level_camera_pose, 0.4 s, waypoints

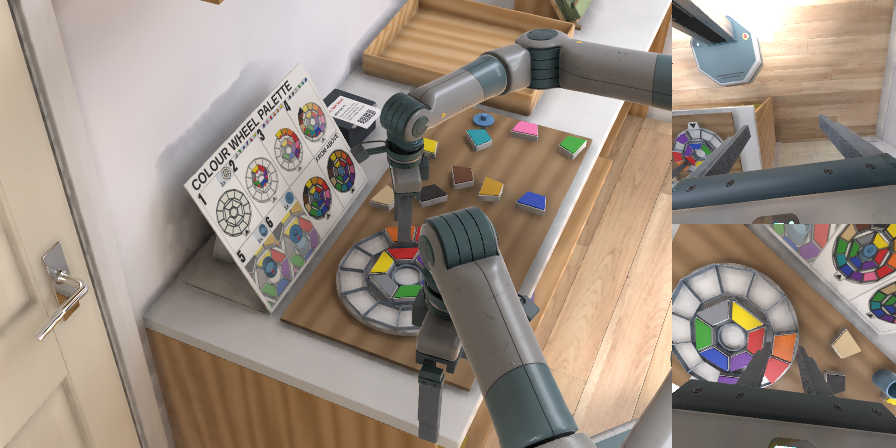R 96 1238 1318, 0 100 0, -6 0 100, 47. L 114 968 724, 0 100 0, -38 0 -93, 128. Base. Camera 1302, -2 68 73, 100 3 0
R524809580500600500494500600047 L529742431500600500462500407128 B500500500

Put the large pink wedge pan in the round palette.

R545805605500600500507500600056
